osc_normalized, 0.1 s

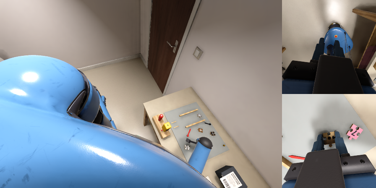R 365 -326 40, 7 -26 -96, -96 -29 0, 32. L 219 471 205, 0 0 -100, 64 -77 0, 26. Base. Camera 89 35 948, 45 27 -85, 52 -86 0

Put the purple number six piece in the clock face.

[0.001, -0.002, 0.004, 0.109, 0.034, 0.001, 0.41, 0.000, 0.000, 0.000, 0.000, 0.000, 0.000, 0.45, 0.000, 0.000, 0.000]
